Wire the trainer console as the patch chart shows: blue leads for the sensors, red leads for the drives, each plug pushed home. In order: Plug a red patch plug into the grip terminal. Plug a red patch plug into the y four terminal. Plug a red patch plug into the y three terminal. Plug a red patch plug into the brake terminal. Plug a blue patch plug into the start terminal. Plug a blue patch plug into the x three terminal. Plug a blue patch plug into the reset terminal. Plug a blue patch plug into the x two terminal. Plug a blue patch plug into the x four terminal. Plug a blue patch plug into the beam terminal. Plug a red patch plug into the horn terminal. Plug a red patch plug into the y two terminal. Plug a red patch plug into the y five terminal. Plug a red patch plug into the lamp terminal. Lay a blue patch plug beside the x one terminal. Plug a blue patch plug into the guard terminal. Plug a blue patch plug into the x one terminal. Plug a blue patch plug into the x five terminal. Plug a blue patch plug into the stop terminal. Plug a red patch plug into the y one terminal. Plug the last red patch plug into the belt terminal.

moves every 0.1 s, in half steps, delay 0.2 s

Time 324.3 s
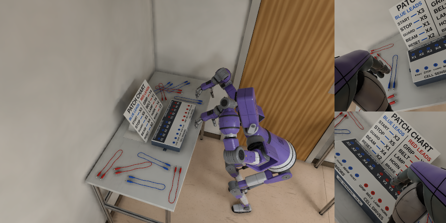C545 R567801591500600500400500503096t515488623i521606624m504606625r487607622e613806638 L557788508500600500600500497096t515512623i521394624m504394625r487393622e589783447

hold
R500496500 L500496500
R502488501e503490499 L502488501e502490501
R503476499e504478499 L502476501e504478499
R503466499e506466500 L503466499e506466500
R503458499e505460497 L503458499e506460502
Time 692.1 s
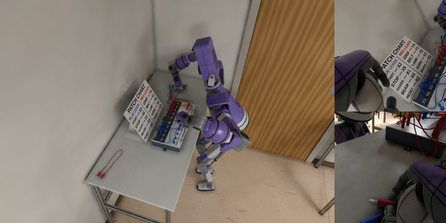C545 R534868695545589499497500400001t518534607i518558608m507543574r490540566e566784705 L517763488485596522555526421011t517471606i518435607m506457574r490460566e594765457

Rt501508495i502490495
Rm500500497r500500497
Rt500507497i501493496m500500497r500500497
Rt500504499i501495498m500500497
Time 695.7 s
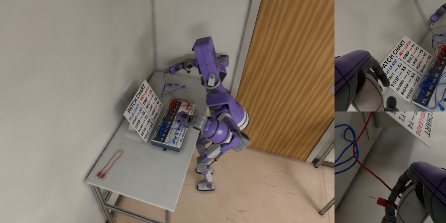C545 R495822703429542557437500422001t518534607i519555608m507545563r490543556e617792696 L517763488485596522555526421011t517471606i518435607m506457574r490460566e594766457

B499502500
B498505500
B496509500
B495513500
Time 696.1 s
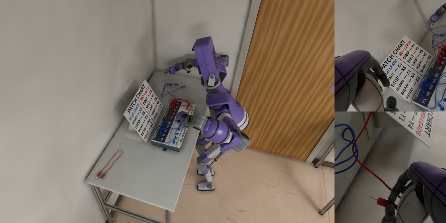C545 R495822702429542557437500422001t518534607i519555608m507545563r490543556e617792695 L517763487485596522555526421011t517471606i518435607m506457574r490460566e594766457

B494516500
B492519499
R500500500500502500500 B491522499
B489525500
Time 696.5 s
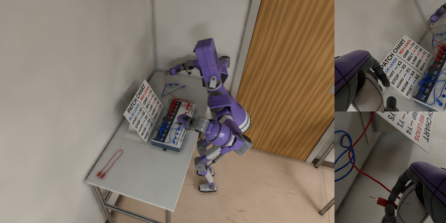C545 R497822697429542557437500422001t518534607i519555608m507545563r490543556e618792691 L519763482485596522555526421011t517471606i518435607m506457574r490460566e596765452

B488528500
B487531500
B487534499
B486535499
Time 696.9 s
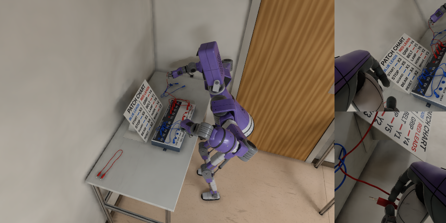C545 R501822686430542557437500423001t518534607i519555608m507545563r490543556e623793680 L523763471485596522555526421011t517471606i518435607m506457574r490460566e600765442

B485537499
B484538500
B484539500
B484540499
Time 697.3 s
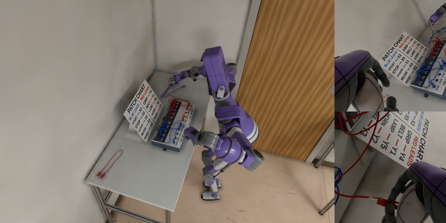C545 R507822671430542558437500423001t518534607i519555608m507545563r490543556e628793666 L528763456485596522555526421011t517471606i518435607m506457574r490460566e604765427

B483542499
B483542499
B483542499
R500500500 B483542499
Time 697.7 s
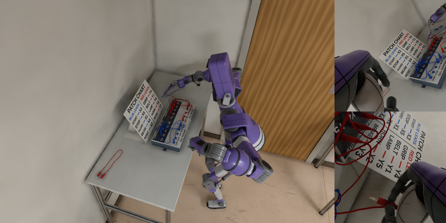C545 R513822655430542558436500423001t518534606i519555608m507545563r490543556e634793649 L534763439485596522555526420011t517471606i518435607m506457574r490460566e610765410

B483540500
B483540500
B484538499
B485538499
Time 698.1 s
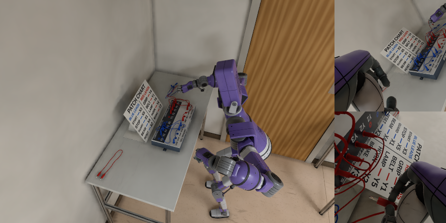C545 R519822637430542558436500423001t518534606i519555608m507545563r490543556e640793631 L540763422485596522554526420011t517471606i518435607m506457574r490460566e616765393

B486535499
B486534500
B487531500
B489528500
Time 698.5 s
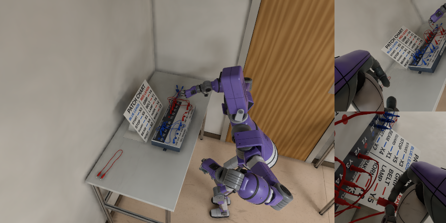C545 R525822622430542558436500423001t518534606i519555608m507545563r490543556e646793616 L545763407485596522554526420011t517471606i518435607m506457574r490460566e621766377

B490525499
B491522499
B492519500
B494516500
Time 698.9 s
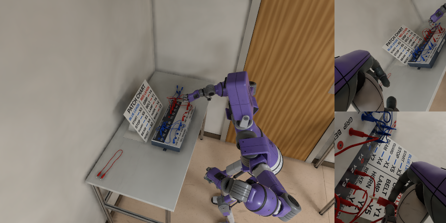C545 R529822611430542558436500423001t518534606i519555608m507545563r490543556e651793604 L549763396485596522554526420011t517471606i518435607m506457574r490460566e625766365

B495513500
B496509500
B497505500
hold
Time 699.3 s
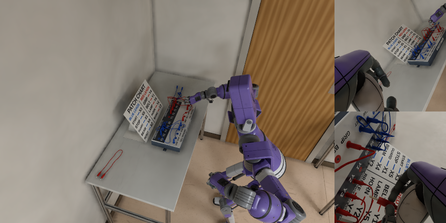C545 R531822605430542558436500423001t518534606i519555608m507545563r490543556e653793597 L551763389485596522554527420011t517471606i518435607m506457574r490460566e628766358

hold
hold
hold
hold
